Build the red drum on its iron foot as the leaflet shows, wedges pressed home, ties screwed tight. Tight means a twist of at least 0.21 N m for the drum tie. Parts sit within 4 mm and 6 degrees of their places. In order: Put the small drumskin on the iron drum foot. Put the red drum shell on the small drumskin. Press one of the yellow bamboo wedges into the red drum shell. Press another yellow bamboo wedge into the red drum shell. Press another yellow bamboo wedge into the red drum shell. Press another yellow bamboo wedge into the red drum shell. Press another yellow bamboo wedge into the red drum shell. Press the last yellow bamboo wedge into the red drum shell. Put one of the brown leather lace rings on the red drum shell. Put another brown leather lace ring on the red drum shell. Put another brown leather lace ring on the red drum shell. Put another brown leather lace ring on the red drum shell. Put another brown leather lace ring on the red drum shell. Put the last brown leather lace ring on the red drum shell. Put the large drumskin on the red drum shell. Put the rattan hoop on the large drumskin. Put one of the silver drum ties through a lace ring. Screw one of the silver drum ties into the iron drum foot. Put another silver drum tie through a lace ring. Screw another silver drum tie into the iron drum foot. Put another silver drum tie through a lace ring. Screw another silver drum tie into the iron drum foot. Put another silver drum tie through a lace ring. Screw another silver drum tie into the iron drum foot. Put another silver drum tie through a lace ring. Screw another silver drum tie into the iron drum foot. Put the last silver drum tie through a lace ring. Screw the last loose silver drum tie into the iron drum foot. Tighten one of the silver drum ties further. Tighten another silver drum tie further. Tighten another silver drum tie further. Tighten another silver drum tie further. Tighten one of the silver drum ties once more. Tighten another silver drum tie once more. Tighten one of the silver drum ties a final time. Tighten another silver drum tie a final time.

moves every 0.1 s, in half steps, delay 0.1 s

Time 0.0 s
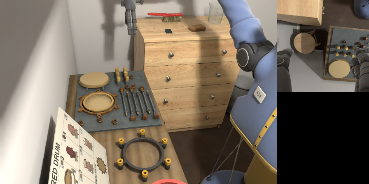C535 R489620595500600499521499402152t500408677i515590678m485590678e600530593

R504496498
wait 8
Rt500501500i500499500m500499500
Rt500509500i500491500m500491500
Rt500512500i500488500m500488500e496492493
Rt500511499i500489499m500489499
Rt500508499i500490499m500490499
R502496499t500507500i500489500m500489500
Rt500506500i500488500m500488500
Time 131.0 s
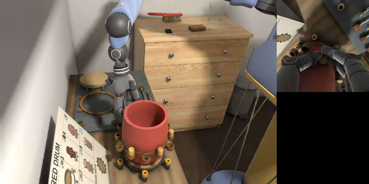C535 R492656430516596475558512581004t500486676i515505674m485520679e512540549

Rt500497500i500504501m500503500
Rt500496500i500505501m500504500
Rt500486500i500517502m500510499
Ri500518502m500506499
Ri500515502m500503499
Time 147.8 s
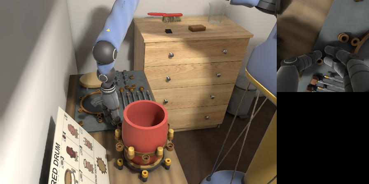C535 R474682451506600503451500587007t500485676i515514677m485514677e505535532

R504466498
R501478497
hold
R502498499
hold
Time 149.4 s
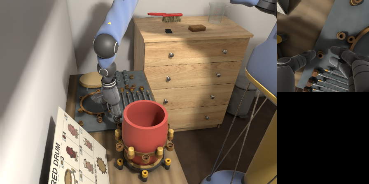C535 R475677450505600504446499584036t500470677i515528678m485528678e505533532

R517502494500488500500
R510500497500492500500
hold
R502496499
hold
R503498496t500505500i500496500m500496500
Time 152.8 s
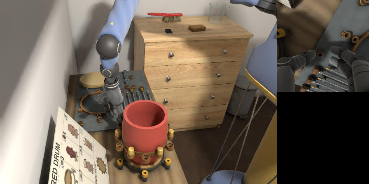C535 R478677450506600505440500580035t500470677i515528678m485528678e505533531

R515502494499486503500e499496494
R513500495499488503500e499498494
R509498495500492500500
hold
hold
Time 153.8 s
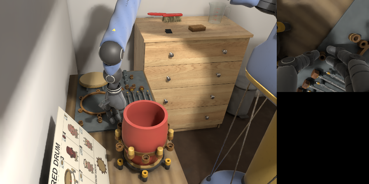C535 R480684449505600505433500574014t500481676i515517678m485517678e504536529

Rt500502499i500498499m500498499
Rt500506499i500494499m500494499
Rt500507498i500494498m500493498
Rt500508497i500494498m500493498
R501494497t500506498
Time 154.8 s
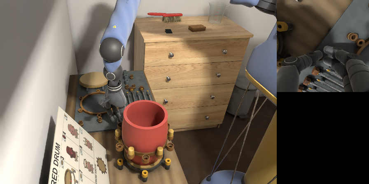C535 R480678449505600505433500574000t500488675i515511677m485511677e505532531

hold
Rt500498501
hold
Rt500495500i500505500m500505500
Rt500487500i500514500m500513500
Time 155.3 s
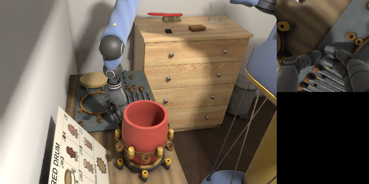C535 R480677449505600505433500574010t500483676i515515678m485515678e505532531

Rt500487500m500513500
hold
hold
hold
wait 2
R512498496499494498500
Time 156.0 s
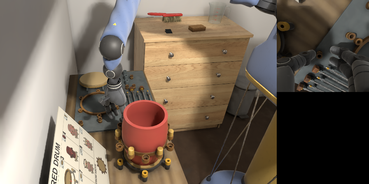C535 R480677449505600505433500574035t500470677i515528678m485528678e505532531

R518500495499488498500
R521502496499486498500
R518502495499488498500
hold
R504498500
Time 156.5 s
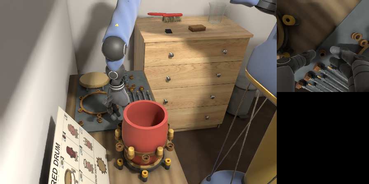C535 R483678448506600505426501567036t500470677i515528678m485528678e505532531

hold
hold
R504510498t500504500i500497500m500496500
R504522498t500512500i500489500m500489500e494514485
R502528499i500489500m500489500e495516489
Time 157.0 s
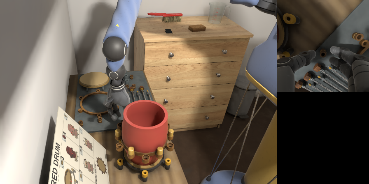C535 R484680448506600505426502568032t500472677i515527678m485527678e504533530

R502524499501500502500t500504500i500497500m500497500e495520491
R504514500t500503499i500498499m500497499
Rt500503500i500497500m500497500
Rt500502499i500498500m500498500
Rt500505498i500497499m500497499
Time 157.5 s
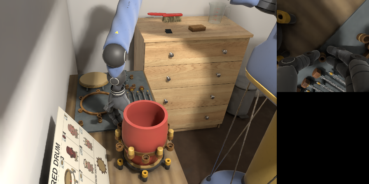C535 R484684448506600505426501568014t500482676i515518678m485518678e504535529

Rt500505498i500497499m500496498
R501494497t500502499i500499499m500498499
R502482499t500502500m500497499
R502468499m500496499
R502462499
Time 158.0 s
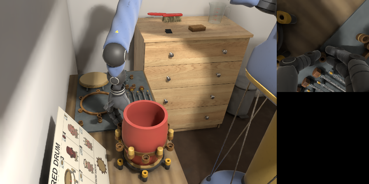C535 R484682448506600505426501568011t500483676i515516677m485518678e504533530

R502466499i500499500
R502478499t500503499m500496499
hold
Rt500504499i500499500m500495499
Ri500499500
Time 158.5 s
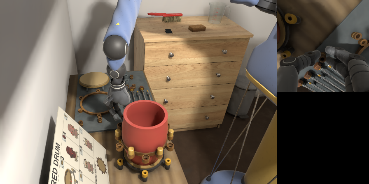C535 R484677448506600505426501568011t500483676i515515676m485518678e505530530

R501494497i500498500
R487476488t500504498m500494498
R470452477500498500500t500505498i500498500m500493498
R456430466
R448420459500498500500
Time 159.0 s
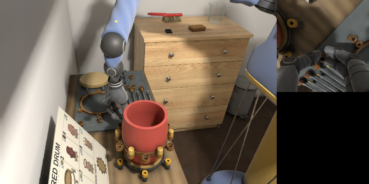C535 R479670445506600505426501567009t500484676i515513676m485518678e505526527

R443416450500496500500i500499500e494454449
R448422441502496499500m500492497
R453430425501496502500t500505498
R462444414501494502500t500506498i500499499m500491497
R475464403500494500500
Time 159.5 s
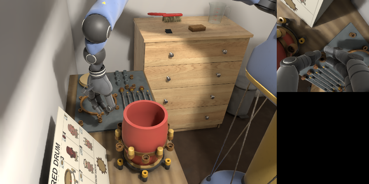C535 R464650430506600505424501565008t500484676i515512676m485518678e503515511

R491482395500494500500
R511494391501494502500t500506498i500499500m500491497
R528496392501494502500
R551496402500494500500
R569496415498494501500
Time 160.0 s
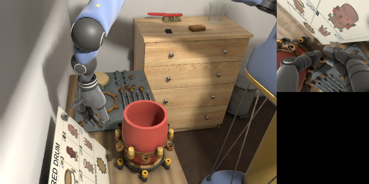C535 R465647402506600506420501560007t500485676i515510676m485518678e500516487

R578504433e500506455
R576512452500498500500
R559520479500498500500
R538524499
R517516507
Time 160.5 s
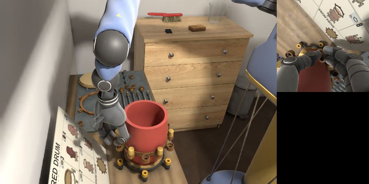C535 R483650389505600506418500557007t500485676i515510676m485518678e500518480

R506504504
hold
hold
R502502499499500498500t500505498
R503510501
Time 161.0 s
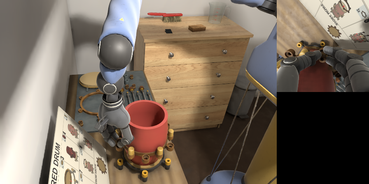C535 R484652390505600506418501557007t500485676i515510676m485518678e499519481

R501514502
R502512499
hold
hold
hold
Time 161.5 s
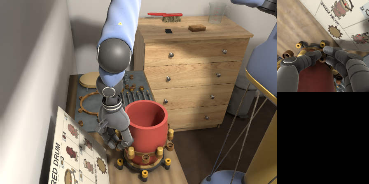C535 R484655390506600505418502558007t500485676i515510676m485518678e499521481

Rt500503499m500495498
Rt500501500m500499500
R502496499t500498500i500502500m500502500
Rt500497500i500503500m500503500
Rt500496499i500505500m500504499
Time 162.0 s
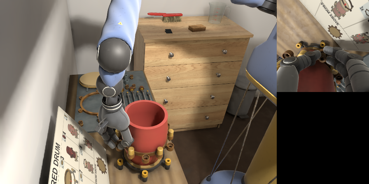C535 R484655390506600505418502558011t500483676i515511676m485520678e499520481

Rt500492500i500510501m500507500
Rt500489501i500514502m500508500
Rt500491501i500512502
Ri500508501m500503500
hold
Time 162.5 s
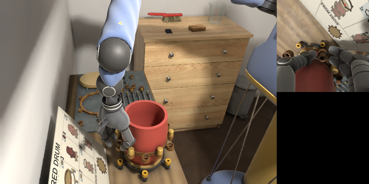C535 R484655390506600505418502558034t500471677i515526678m485528678e499520481

R499486498t500499500
R494462496
R478446509500502500500
R460446536
R443456560500504500500
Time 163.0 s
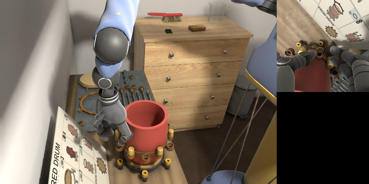C535 R479646393506600505419502558035t500470677i515528678m485528678e500515485

R437468575500506500500
R433478579501506502500
R431486580501504502500
R431492580503504501500
R434498581503506501500e504500538
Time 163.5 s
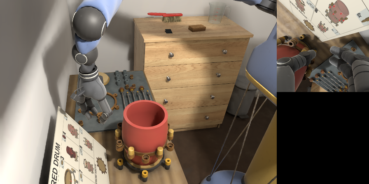C535 R460641415506600505421502562035t500470677i515528678m485529678e502512500

R435510578501506502500e502508535
R435524578501504502500
R439542574501504502500
R445560564501504502500
R456576554501504502500
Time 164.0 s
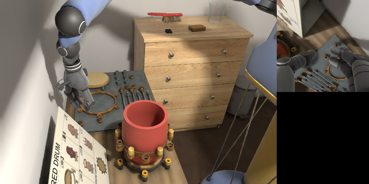C535 R443650436506600505424502565035t500470677i515528678m485529678e501518508

R462584549501504502500
R467586541
R473584534501502502500
R482574523
R494556510
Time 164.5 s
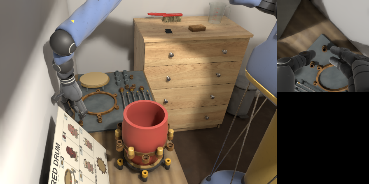C535 R434673447507600505426502567035t500470677i515528678m485529678e499533508

R503534501499500503500
R504512498
hold
hold
hold
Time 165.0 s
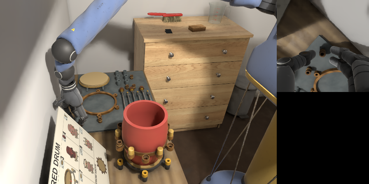C535 R434678447506600505426501567035t500470677i515528678m485529678e499536508

R504510498501500502500t500509500i500493501m500491500
R504522495t500512500i500489501m500488500
R504526495501498502500t500512500i500488500m500488500
R504522495502498504500t500503499i500497499m500497499
R505512497t500506498i500495498m500495498
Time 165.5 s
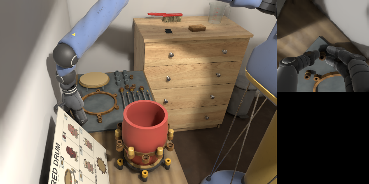C535 R434684446504600506425499567013t500482677i515517678m485518678e498539507

Rt500509497i500494498m500493498
R502496499t500505498i500496499m500496499
Rm500498500
Rt500496502i500501501m500502501
R502494499t500498502m500501501
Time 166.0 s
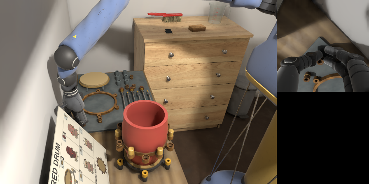C535 R434684446504600506425499567004t500487674i515513677m485513677e498539507

R502482499t500502500i500499500m500499500
R504468498t500506498i500496499m500496499
R504460498t500498501i500501501m500501501
R502464499i500502501
R502478499
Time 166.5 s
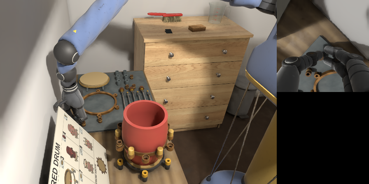C535 R434677446503600506425499567005t500486676i515514678m485514678e499535508

hold
hold
Rt500496500i500504500m500504500
Rt500487500i500512500m500513500
Rt500487500i500513500m500513500
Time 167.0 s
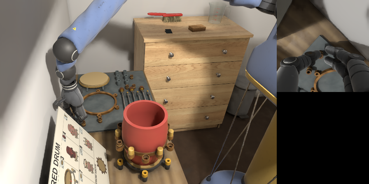C535 R434677446504600506425499567016t500480677i515518678m485518678e499534508

Rt500490500
R502496499
hold
hold
hold
R509498500500508500500
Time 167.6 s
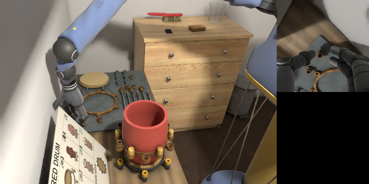C535 R434677446504600506425499567036t500470677i515528678m485528678e499534508

R513498500500514500500
R513500500499514498500
R511500499499512498500
hold
hold
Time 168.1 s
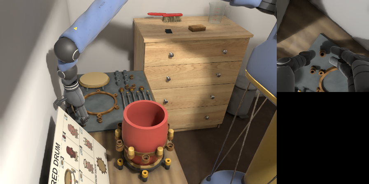C535 R437677447505600505433500574036t500470677i515528678m485528678e499536510

R504496498
hold
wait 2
R504512498t500509500i500492500m500491500
R504526500500502500500t500512500i500488500m500488500
R504530500t500512500i500488500m500488500
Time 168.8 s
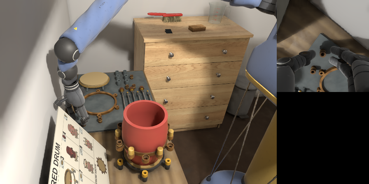C535 R437679447506600505433500574028t500474677i515525678m485524678e499538510

R504524498t500503499i500498499m500497499
R504514498t500506498i500496498m500495498
Rt500509497i500494498m500492497
Rt500510497i500493498
Rt500507498m500492498
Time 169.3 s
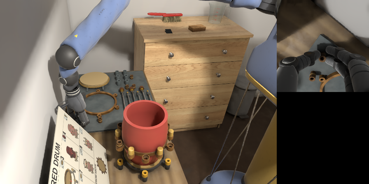C535 R437684447506600505434500575009t500484676i515514676m485517678e499540509

Rm500490497
R502494499t500506498i500498500
R502482499m500489496
R504468498
R504462498
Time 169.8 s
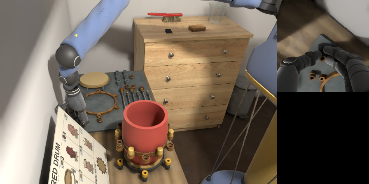C535 R437682447505600505434500575007t500485676i515510676m485517678e499538510

R502464499
R502476499t500506498m500490497
Rt500505498i500501500
hold
Rm500492497
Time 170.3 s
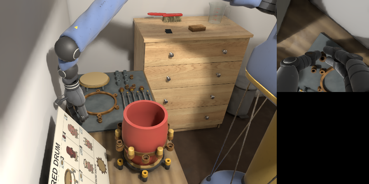C535 R437677447505600505434500575007t500484676i515510676m485517678e499536511

R505494497500502500500t500505498m500491497
R520482487500510500500
R539470475500520500500
R557456466500530500500e504484512
R569448460500538500500
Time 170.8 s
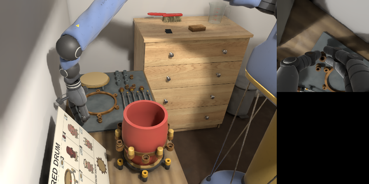C535 R443673443506600504442500581007t500484676i515510676m485517678e500533514

R573444454500542500500
R576446455500542500500
R576446455499542498500
R574444455499542498500
R576444455499542498500
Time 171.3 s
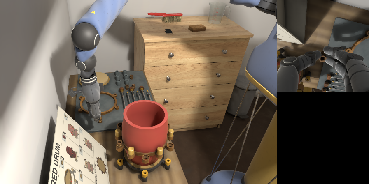C535 R462659431506600501477500597007t500484676i515510676m485517678e502528519

R576446455499540498500e504474498
R570460457501534497500e502462481
R565478460501528497500e499478480
R550500470498516496500e497504490
R532516484499506498500
